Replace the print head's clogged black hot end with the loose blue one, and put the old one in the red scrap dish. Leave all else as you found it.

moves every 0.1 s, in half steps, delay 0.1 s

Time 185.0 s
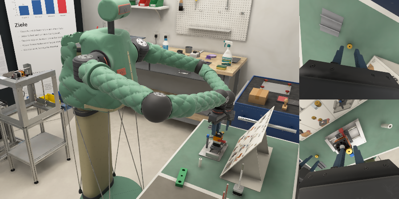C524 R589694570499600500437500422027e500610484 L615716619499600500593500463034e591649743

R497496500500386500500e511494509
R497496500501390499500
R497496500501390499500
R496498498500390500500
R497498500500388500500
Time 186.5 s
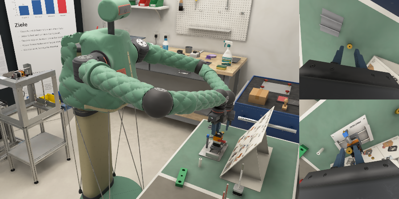C524 R589694570500600500564500577027e501606485 L615716619499600500593500463034e591650743

R496496498500388500500
R497496500500390500495
R497498500500388500500
R499496499500398500495
R497496500500438500500
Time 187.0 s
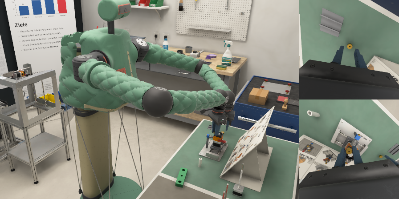C524 R589694570500600500465500594022e501605485 L615716619499600500593500463034e591649743

R497498500500478500495
hold
R497498500500500500495
R497498500500502500504
hold
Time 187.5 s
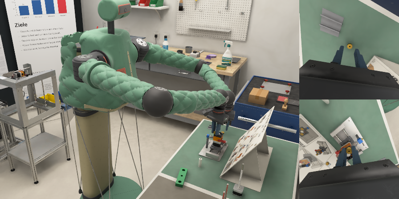C524 R589694570500600500441500580017e501605485 L615716619499600500593500463034e591649743

hold
R497498500500544500500
R497498500500590500500e508506506
R496498498500608500500
R497498500500612500500
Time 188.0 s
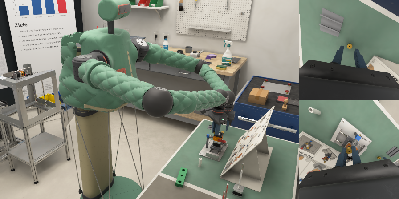C524 R589694570500600500480500598017e501605485 L615716619499600500593500463034e591649743

R497498500500610500500
R497498500500612500500
R496498498500612500500e509506508
R496498498500614500500
R497498500499610501500
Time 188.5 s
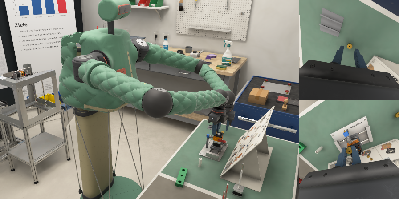C524 R589694570500600501575500567017e500606485 L615716619499600500593500463034e591649743

R497498500499610501500
R496498498500610500500
R496498498500614500500
R497498500500612500500e507510507
R497498500499610501500 Le502502490
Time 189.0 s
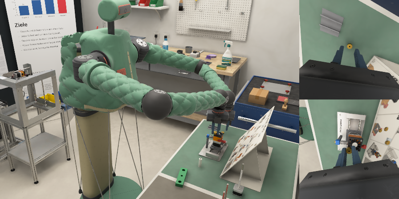C524 R589694570500600500595500469017e500608484 L615716619499600500593500463034e591650743

R497498500500610500500e508512506
R497498500500614500500 Le505512490
R497498500500612500500e504514504
R497498500500612500500 Le501496489
R494498500500612500500e504520504
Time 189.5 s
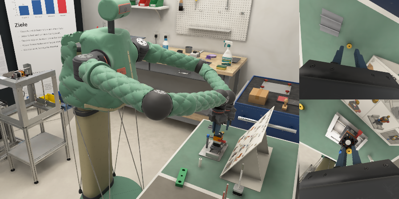C524 R589694570500600500522501403017e500608484 L615715619499600500593500463034e592648743

R496498498500612500500
R496498498499610501500
R496498498499612501500e508512506
R497498500500610500500
R497498500500612500500
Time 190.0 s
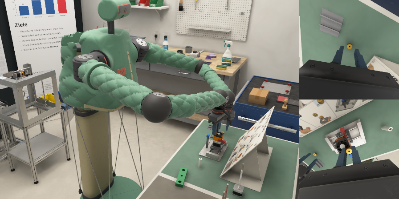C524 R589694570500600500427500432017e500611484 L615716619499600500593500463034e591649743

R496498498500610500500
R496498498500610500500e505512506
R496498498499610501500
R497498500499602501510
R497496500500566500500
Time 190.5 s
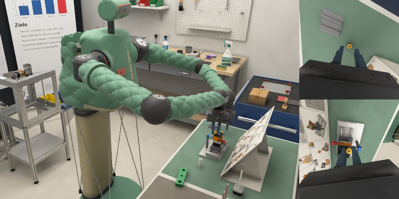C524 R589694570500600500404500527017e499612484 L615715619499600500593500463034e591649743

R497496500500524500500
R497496500500504500500
R497496500500492500500
R497496500500454500500
R497496500500414500500e509494508
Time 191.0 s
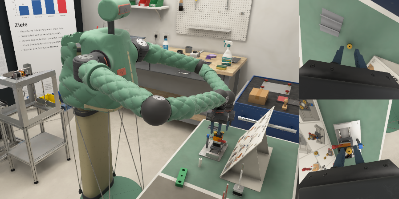C524 R589694570500600500408500539027e499614484 L615716619499600500593500463034e591649743

R497496500501394499500
R496496498501390499500
R496500498500388500500
R497498500500388500500e511498509
R497498500500390500500
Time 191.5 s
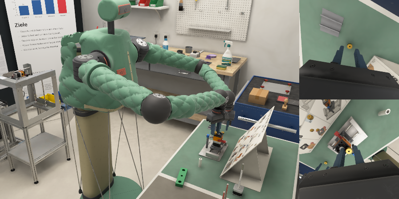C524 R589694570500600500417500445027e499612484 L615716619499600500593500463034e591649743

R497496500500388500500
R497496500500390500500
R497496500501390499500e507498507
R497496500501388499500 Le502504490
R496496498501386499500e511496509
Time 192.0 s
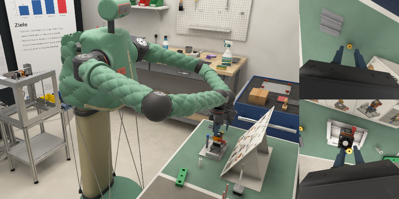C524 R589693570500600500505500400027e500610484 L615715619499600500593500463034e591649743

R496502498500388500500
R500492500500390500500
R496498501500390500500
R497498500501388499500
R497496500501388499500e509500508
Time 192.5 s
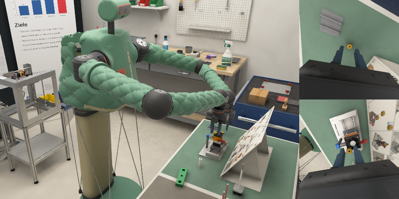C524 R589694570500600500589500454027e500608485 L615716619499600500593500463034e591649743

R497498500500388500500 Le502504490
R497496500500386500500
R497496500500388500500
R496500498500388500500
R497496497500386500500
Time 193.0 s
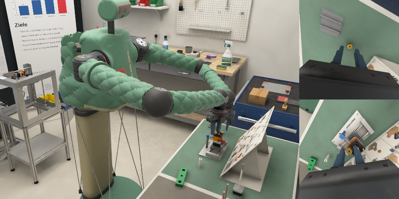C524 R589694570500600500584500554027e501606485 L615716619499600500593501463034e591649743

R497496500500390500500
R497498500500390500500
R497498500501388499500e508502506
R497496500501388499495
R497496500500392500500
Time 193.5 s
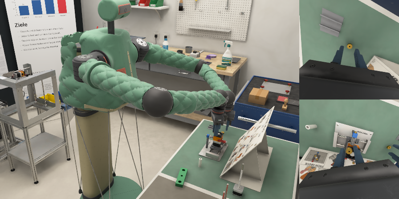C524 R589694570500600500496500600027e501605485 L615716619499600500593500463034e591649743

R497496500500396500500
R497498500500434500495
R497498500500476500500
R497498500500496500495
hold
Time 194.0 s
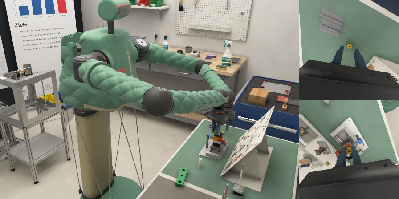C524 R589694570500600500440500580017e501605485 L615716619499600500593500463034e591649743

R497498500500502500495
hold
R497498500500500500504
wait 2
R497498500500546500500 L500516500
R497498500500592500500e508508506 L501534501
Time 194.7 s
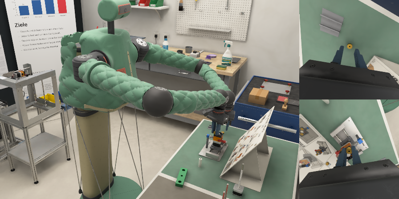C524 R589694570500600500440500580016e501605485 L615716619499600500593500463034e591649743

R497498500500608500500 L499536501
R497498500500610500500 L500524500
R497498500500612500500 L497512500
R496498498500614500500e508508506
R496498498500610500500
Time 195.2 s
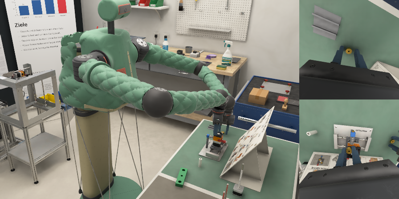C524 R589694570500600500531500595016e501606485 L615723619499600500593501463034e590652742

R497498500500610500500
R497498500500612500500
R497498500500614500500
R497498500500612500500
R497498500500612500500e511506509
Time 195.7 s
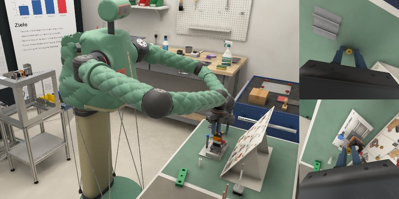C524 R589694570500600500598500521016e500607484 L615723619499600500593500463034e590652742

R497498500500612500500 Le503500489
R497498500499610501500e507514507
R497498500499612501500 Le501502489
R494498500500610500500e504518504
R496498498500612500500
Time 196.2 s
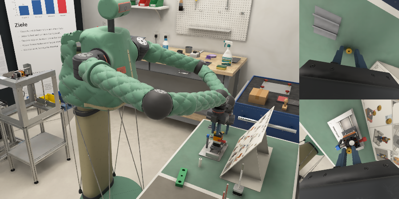C524 R589694570500600500568500426016e500608485 L616723619500600500593500463034e590651742

R497498500500612500500
R497498500500614500500e507512505
R496498498500614500500
R496498498499614501500
R497498500499612501500
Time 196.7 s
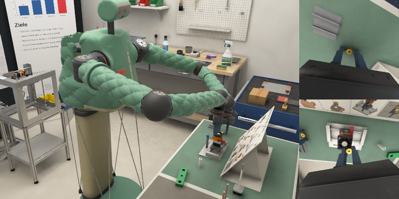C524 R589694570500600501471500404016e500610484 L615724619499600500593501463034e590653742

R496498498500612500500
R496498498500612500500e504514504
R497498500500612500500
R497498500499610501500
R497496500499612501500
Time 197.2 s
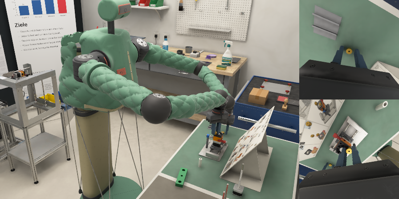C524 R589694570500600501403500477016e499612484 L615723619500600500593500463034e590652742

R496496498500602500500e504514504
R496496498500564500500
hold
hold
R497496500500500500510 L499496499500500500495
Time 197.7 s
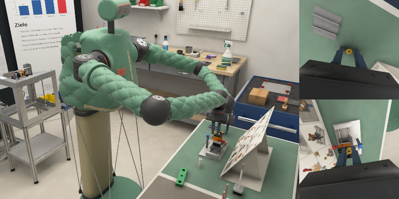C524 R589694570500600500411500545016e499614484 L615723619499600500593500463034e590652742

hold
hold
L497498500500500497495
R497498500
L497496500500500500495
